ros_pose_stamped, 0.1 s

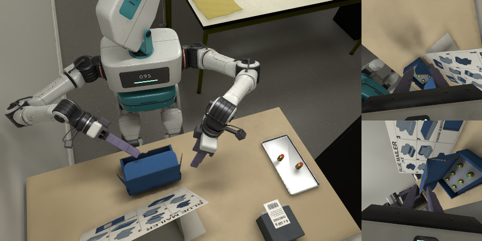R 495 -73 250, 47 75 -47, -58 -13 -80, 33. L 531 132 218, 3 -24 -97, 94 -33 11, 54. Base. Camera 913 -9 1057, -54 12 -84, 19 98 2
right_pose: {position: {x: 0.4948, y: -0.0731, z: 0.2504}, orientation: {x: -0.752, y: 0.410, z: -0.032, w: 0.516}}
right_gripper: {position: 0.0325}
left_pose: {position: {x: 0.5306, y: 0.1317, z: 0.2176}, orientation: {x: 0.812, y: 0.571, z: -0.056, w: 0.108}}
left_gripper: {position: 0.0536}
base: {forward: 0.0000, left: 0.0000, turn_left: 0.000}

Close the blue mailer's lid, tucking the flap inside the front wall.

right_pose: {position: {x: 0.4993, y: -0.0933, z: 0.2569}, orientation: {x: -0.787, y: 0.419, z: -0.010, w: 0.453}}
right_gripper: {position: 0.0455}
